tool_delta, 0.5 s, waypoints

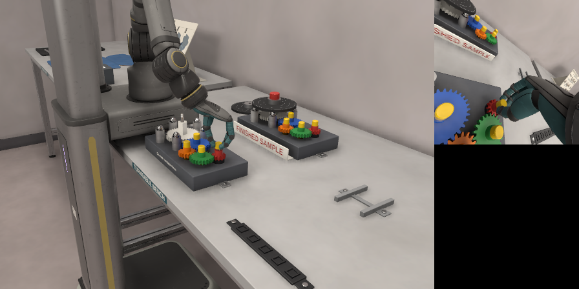R 3 368 861, 0 100 0, 100 0 -8, 9, tips 12 29 104, 18 52 105, 3 48 105. Base. Camera 457, 0 40 92, 100 0 0

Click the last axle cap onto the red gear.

R499500504500500500491t504525489i499482492m501492497
